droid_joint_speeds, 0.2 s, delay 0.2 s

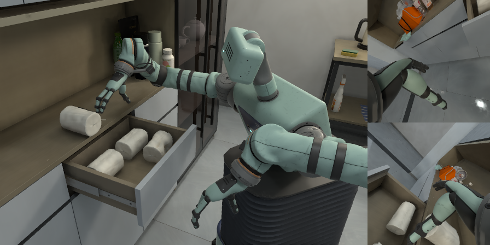R joints 95 66 -26 104 113 -98 47, 627 -154 935, 12 11 -99, 76 64 16, 81, tips 13 -27 93, 18 106 94, 3 106 95. L joints 88 121 -41 140 -110 75 -145, 478 300 860, -1 0 -100, -100 0 1, 81, tips 13 10 103, 18 -89 104, 3 -89 105. Torso joints 38. Camera 715 721 1367, -30 -82 -49, -94 34 1

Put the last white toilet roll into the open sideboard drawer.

[0.03, -0.09, -0.04, -0.40, 0.10, -0.10, -0.38, 0.00, 0.000, 0.000, 0.000, 0.000, 0.000, 0.000, 0.000, 0.000, 0.000, 0.00, -0.02, 0.01, -0.02, 0.00, 0.02, -0.01, 0.00, 0.000, 0.000, 0.000, 0.000, 0.000, 0.000, 0.000, 0.000, 0.000, 0.000]
